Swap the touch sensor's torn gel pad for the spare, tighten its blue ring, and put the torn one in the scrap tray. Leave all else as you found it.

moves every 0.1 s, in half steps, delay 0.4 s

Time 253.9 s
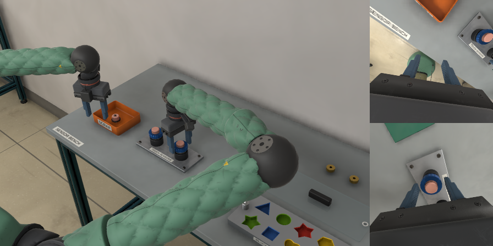C537 R483750543500600500431499428062e538671432 L414725558500600500595500468052e291687576

R497496497500386500500
R497498499500388500500e507524512
R497496499502386499500
R497496499500392500500
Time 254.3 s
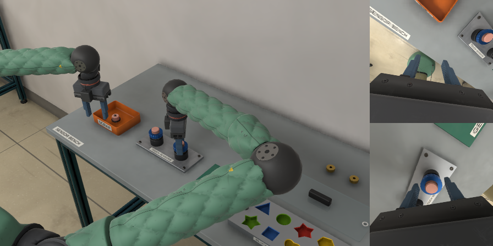C537 R483751543500600500506500400062e540675432 L414725558500600500595500469052e291687576

R497496499500408500500e496492510
R497498499500434500500
R497496497502462499500
hold
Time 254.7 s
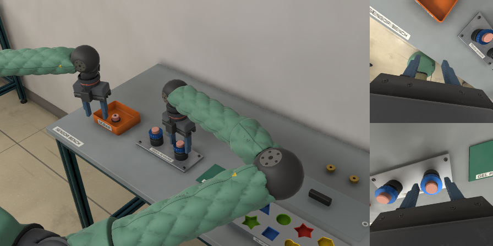C537 R483751543500600500578500437062e541680432 L414725558500600500595500469052e291687576

R499496498500498500500
R498496501500500500473
hold
R497496499
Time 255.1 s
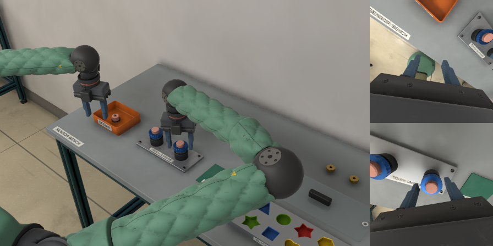C537 R483751543500600500599500484062e541679432 L414725558500600500595500469052e291687576

hold
hold
hold
R497496497500536500500
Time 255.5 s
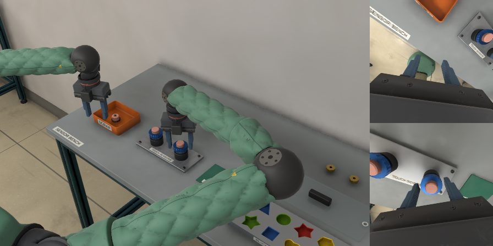C537 R483751543500600500599500485049e541679432 L414725558500600500595500469052e291687576

R497496497500574500500
R497496497500596500500
R497496497500608500500e490482513
R497496497500612500500
R497496497500614500500
